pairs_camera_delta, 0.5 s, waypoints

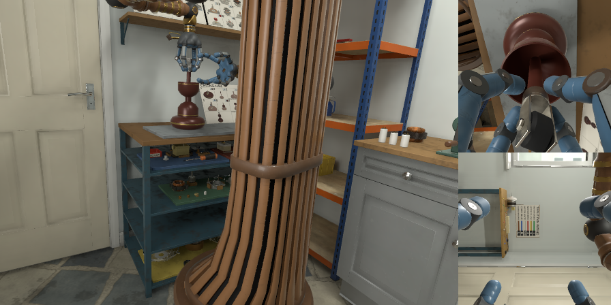R -100 -403 1338, -69 14 -71, -47 -83 29, 140, tips 0 -80 179, 80 0 179, 0 80 179, -80 0 179. L -215 -450 1493, -6 97 24, -95 -12 27, 38, tips 0 29 179, 29 0 179, 0 -29 179, -28 0 178. Base. Camera 1123, 6 -97 -24

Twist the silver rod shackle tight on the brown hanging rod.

R: position x=+0 y=+0 z=+0 grip=+1 thumb thumb_x=+0 thumb_y=+0 thumb_z=+0 index index_x=+0 index_y=+0 index_z=+0 middle middle_x=+0 middle_y=+0 middle_z=+0 ring ring_x=+0 ring_y=+0 ring_z=+0 | L: position x=+1 y=-1 z=+0 rotation rx=+2.8 ry=-51.0 rz=-12.6 grip=-1 thumb thumb_x=+0 thumb_y=+0 thumb_z=+0 index index_x=+0 index_y=+0 index_z=+0 middle middle_x=+0 middle_y=+1 middle_z=+0 ring ring_x=+0 ring_y=+0 ring_z=+0 | base forward=+0 left=+0 turn_left=+0.0
